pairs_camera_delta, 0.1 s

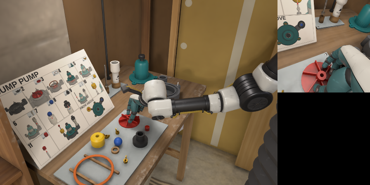R -40 100 934, -34 83 44, -17 -51 84, 26, tips 15 18 124, 15 75 125, 6 43 74, -10 40 66, -21 39 59. Base. Camera 1410, 0 -85 -52

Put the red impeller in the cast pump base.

position x=+0 y=+2 z=+1 rotation rx=+0.0 ry=+0.0 rz=+0.1 grip=+1 thumb thumb_x=+0 thumb_y=-1 thumb_z=-1 index index_x=+0 index_y=+0 index_z=+0 middle middle_x=+0 middle_y=+1 middle_z=+0 ring ring_x=-1 ring_y=+0 ring_z=+0 little little_x=+0 little_y=+0 little_z=+0 | base forward=+0 left=+0 turn_left=+0.0
